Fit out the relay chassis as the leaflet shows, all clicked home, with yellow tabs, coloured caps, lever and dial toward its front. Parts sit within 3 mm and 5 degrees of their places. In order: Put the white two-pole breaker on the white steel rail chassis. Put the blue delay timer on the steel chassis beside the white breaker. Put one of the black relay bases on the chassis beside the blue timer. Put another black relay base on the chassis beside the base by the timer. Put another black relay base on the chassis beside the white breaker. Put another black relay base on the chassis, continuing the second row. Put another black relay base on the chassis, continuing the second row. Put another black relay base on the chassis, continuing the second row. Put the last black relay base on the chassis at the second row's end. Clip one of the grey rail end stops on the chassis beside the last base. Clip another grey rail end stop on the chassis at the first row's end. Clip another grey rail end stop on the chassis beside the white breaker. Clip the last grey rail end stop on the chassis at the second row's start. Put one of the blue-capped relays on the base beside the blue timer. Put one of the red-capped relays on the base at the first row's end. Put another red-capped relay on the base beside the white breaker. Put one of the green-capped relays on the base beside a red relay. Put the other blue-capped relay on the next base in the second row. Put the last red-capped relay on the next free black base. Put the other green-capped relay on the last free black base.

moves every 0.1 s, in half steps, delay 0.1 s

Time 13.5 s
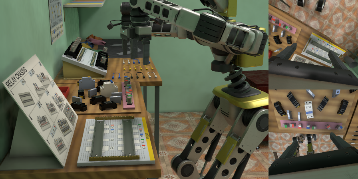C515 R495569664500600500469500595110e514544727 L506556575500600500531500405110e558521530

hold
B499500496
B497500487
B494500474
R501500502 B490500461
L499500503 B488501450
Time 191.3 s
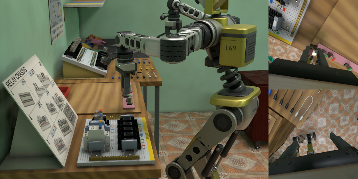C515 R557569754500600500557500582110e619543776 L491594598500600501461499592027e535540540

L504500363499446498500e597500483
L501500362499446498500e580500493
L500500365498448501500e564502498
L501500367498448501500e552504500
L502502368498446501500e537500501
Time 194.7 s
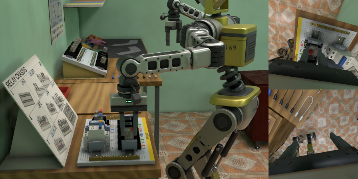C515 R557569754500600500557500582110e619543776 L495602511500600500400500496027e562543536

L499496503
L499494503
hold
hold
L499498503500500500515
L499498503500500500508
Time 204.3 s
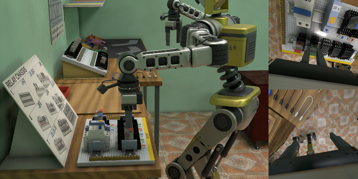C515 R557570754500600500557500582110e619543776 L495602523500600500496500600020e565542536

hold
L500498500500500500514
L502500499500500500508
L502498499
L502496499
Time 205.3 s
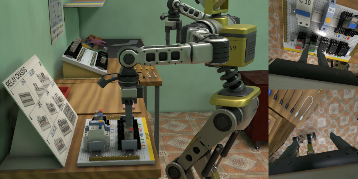C515 R557569754500600500557500582110e619543776 L495596525500600500495500600028e566540537

L495486577500490500500e500502500
L492496598500486500500e496502500
L495498613500484500505e486500498
L498500623500482500500e477500499
L497500630502480499500e462500500
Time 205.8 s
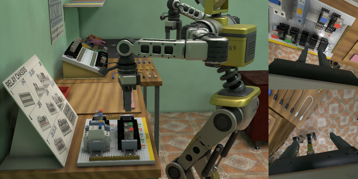C515 R557569754500600500557500582110e619543776 L493593549500600499483501599033e565539536

L497502630502480499500e446502501
L496504628502482499500e432502504
L496506628502482499500e419500508
L495504631502480499505e404500516
L497502630500480500500e394500526
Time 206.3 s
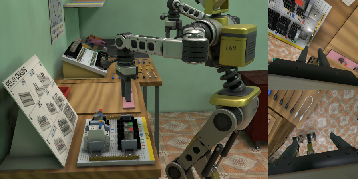C515 R557569754500600500557500582110e619543776 L492594585500600500466500594033e549539537

L499498629501480502500e387500538
L499496629503480501500
L499496633502480499500
L500498635502480499500
L503500636500482500500
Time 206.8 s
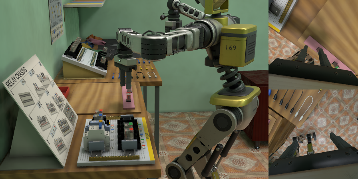C515 R557569754500600500557500582110e619543776 L491593624500600500447500585038e510539555

L504502633500482500504
L503502631502480499500
L504500629503480501500e435498623
L504498626501480502500e448494626
L503498627501482502500e463496629
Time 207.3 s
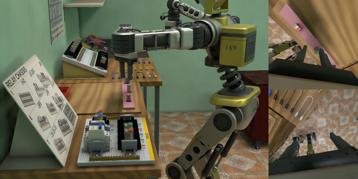C515 R557569754500600500557500582110e619543776 L492593657500600500435500576042e490540581

L500500631502482499500e477500629
L498500627502482499503e490500624
L498502618501482502500e501500614
L500512604501484502495e509504601
L501524589503486501500
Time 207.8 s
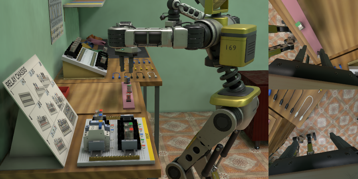C515 R557569754500600500557500582110e619543776 L492594691500600499423501563045e485539616

L501532572503490501500
L500532552501492502500
L498524530
L497514515
L497506504502498499500
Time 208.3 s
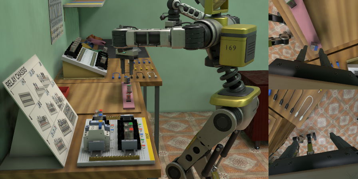C515 R557569754500600500557500582110e619543776 L492601706500600499418500558040e488543634

hold
hold
hold
hold
L500508500500498500500
L502516499500496500500
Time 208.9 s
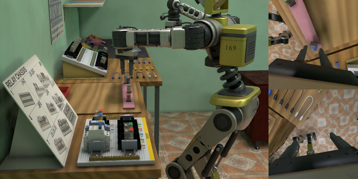C515 R557569754500600500557500582110e619543776 L492601706500600500418500557040e488543634

L500526500500496500500
L498532501501496502500
L500526500
L500516500
hold
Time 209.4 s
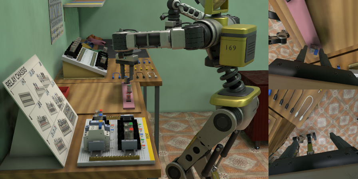C515 R557569754500600500557500582110e619543776 L492608706500600500416500554040e488546634

L500502500
L500500500500500500460
hold
hold
hold
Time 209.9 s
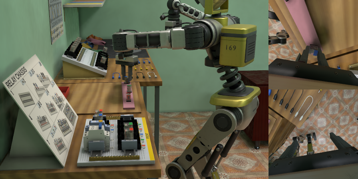C515 R557569754500600500557500582110e619543776 L492609706500600500416500554027e488547634

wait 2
L500488500
L501476497
L500456491500504500500
L499442480499508498500
L497446459499518498500
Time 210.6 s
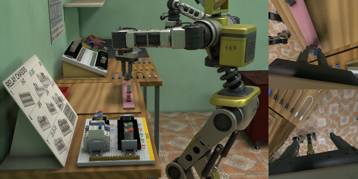C515 R557569754500600500557500582110e619543776 L492602704500600500417500556027e488544633

L493464434498530501500
L495482408500540500500
L499496390500548500500
L501500376499554498500
L501498367497558499500
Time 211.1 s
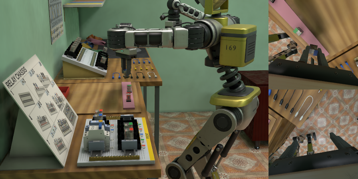C515 R557569754500600500557500582110e619543776 L491595681500600501441499581027e484540613

L500498365497558499500
L497498364499556498500
L496500362500556500500
L496502362498558501500
L496502362497558499500
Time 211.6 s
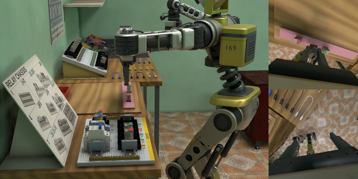C515 R557569754500600500557500582110e619543776 L491594640499600501497499600027e498540568

L496500362499558498500
L498500361500558500500
L498502361498558501500e624496409
L498500366498556501500e625500429
L499498368499556498500e621502447
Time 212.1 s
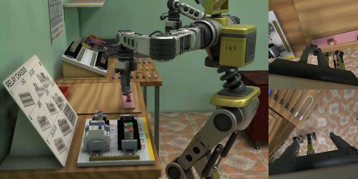C515 R557570754500600500557500582110e619544776 L492595606500600500545500590027e523539545

L500498365499558498500e616500463
L504500363498560501500e609500475
L504500365498558501500e596500486
L504498368498558501500e578500494
L505498374500556500500e562502497
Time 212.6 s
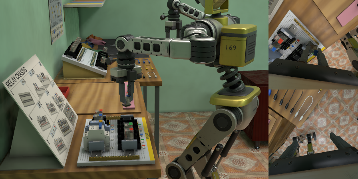C515 R557569754500600500557500582110e619543776 L493594570500600501584500554027e555539536

L506498382500554500500e546500501
L505498396498548501500e530498501
L499500411497540499500e514498502
L498500431497532499500
L498502454498522501500
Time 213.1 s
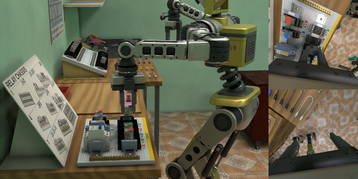C515 R557569754500600500557500582110e619543776 L494594541501600501599499513027e566540537

L500508473498512501500
L500516487500506500500
L499520494
L498520496
L499518498
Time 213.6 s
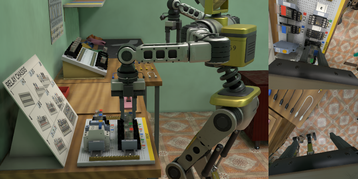C515 R557569754500600500557500582110e619543776 L494598535500600500600500505027e566540537

L499512498
L499506498
L499502498
hold
hold
hold
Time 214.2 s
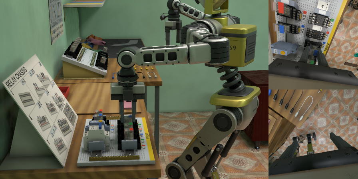C515 R557569754500600500557500582110e619543776 L494600535500600500600500505027e566540537

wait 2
L500502500
L501504497
L499508498
L497510499
L497510499
L500508500
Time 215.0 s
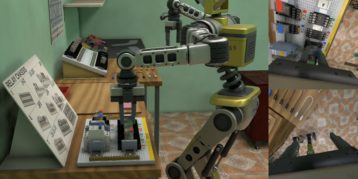C515 R557569754500600500557500582110e619543776 L494602534500600500600500505027e566540536

L502510499
hold
L500502500e500506500
L500496500e500506500
hold
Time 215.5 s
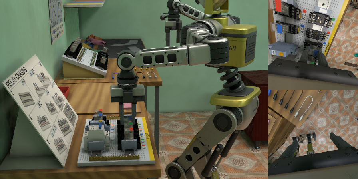C515 R557570754500600500557500582110e619544776 L494602534500600500600500505027e566541537

L500494500
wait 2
L500496500500500500514
L500498500500500500508
hold
L500500500
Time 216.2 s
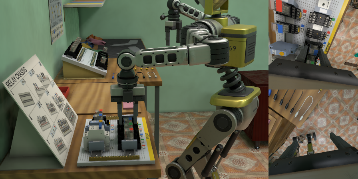C515 R557569754500600500557500582110e619544776 L494601534500600500600500505035e566541537

L500490500
L501476502
L502466508500498500500
L500462518500492500500
L497474542500480500500e495500498
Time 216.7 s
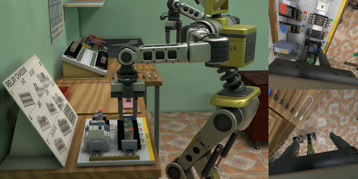C515 R557569754500600500557500582110e619544776 L494597535500600500600500505035e566539537

L492488567500470500504
L489498591500458500500
L487502610500448500500
L487502624500442500500e450504499
L490504629502440499500e436508502
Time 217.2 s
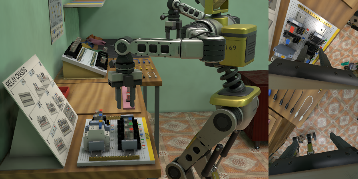C515 R557569754500600500557500582110e619543776 L491593555500600499593500537039e561538536

L496504632502438499500e427504506
L500502635501438502504e414500513
L504500631501438502500e407502521
L507498627502438499497
L510498623502440499500
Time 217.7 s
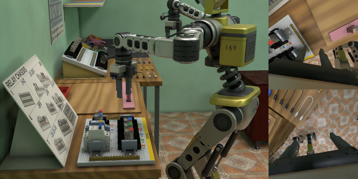C515 R557569754500600500557500582110e619543776 L490594591500600499558501581043e539539539

L510500619502442499500
L510508607501448502500
L512518593501454502500
L514528571502464499500
L513534552502474499500
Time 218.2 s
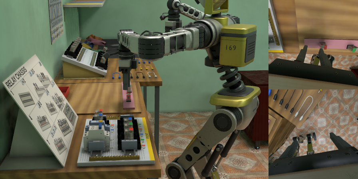C515 R557569754500600500557500582110e619543776 L493596622500600500512501599040e512540553

L508526532500484500500
L503514519500490500500
L500506509
hold
hold
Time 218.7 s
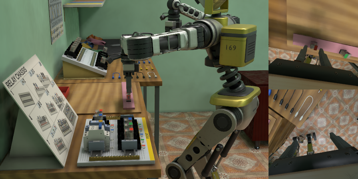C515 R557569754500600500557500582110e619543776 L494601630500600500497500600040e505541560

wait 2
L500506500
L497516499
L497526499
L499532498
L500526500
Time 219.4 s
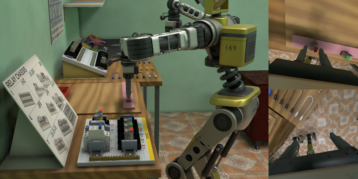C515 R557569754500600500557500582110e619543776 L494605630500600500497500600040e505542560

L500514500
L500506500
hold
hold
L500500500500500500460
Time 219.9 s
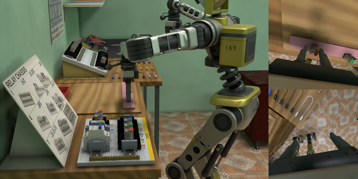C515 R557569754500600500557500582110e619543776 L494608630500600500497500600040e504542560

hold
hold
hold
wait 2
L501490502
L503478501
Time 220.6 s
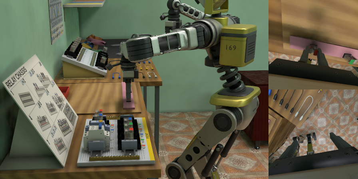C515 R557569754500600500557500582110e619543776 L494608630500600500497500600027e504542560

L500458496500502500500
L495444487500508500500
L493450465500518500500
L490464442500530500500
L489480418500544500500
